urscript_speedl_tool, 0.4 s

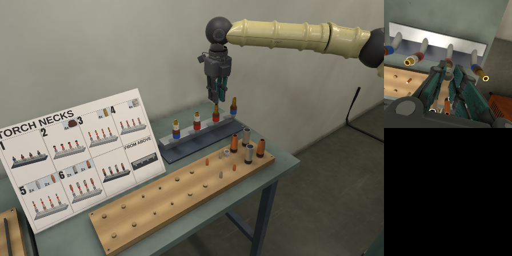R 81 476 867, 0 100 0, 86 0 50, 17. Camera 643, -1 58 81, 100 2 0

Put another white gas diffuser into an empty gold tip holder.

speedl(in_tool([-0.003, -0.002, 0.011, 0.00, 0.00, 0.00]), a=5)
rq_move(233)
